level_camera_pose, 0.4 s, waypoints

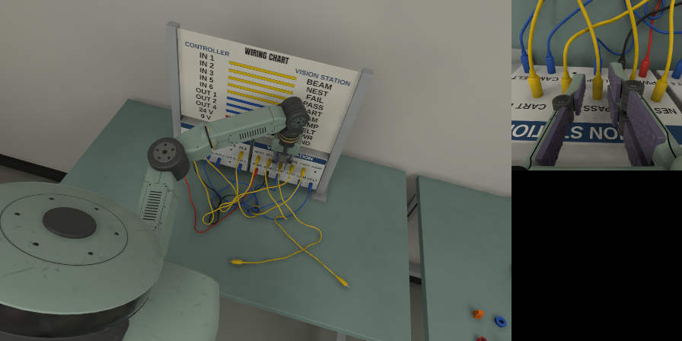R 188 887 813, 3 99 12, -98 0 21, 25. Base. Camera 1041, 9 75 66, 99 -12 0
R547722453503599512402500521025 B500500500

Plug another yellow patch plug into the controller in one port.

R556719437494599511411500455025
